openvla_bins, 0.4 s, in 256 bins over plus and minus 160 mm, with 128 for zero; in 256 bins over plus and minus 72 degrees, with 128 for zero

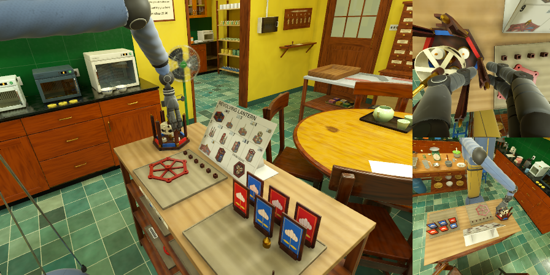R -174 -61 1328, 10 92 39, 46 30 -83, 18, tips 0 -21 176, 15 19 178, -15 19 178. Base. Camera 679, -5 -89 -45

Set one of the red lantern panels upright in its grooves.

128 124 126 128 128 128 37 128 128 128 128 128 128 128 128 128 128 128 128
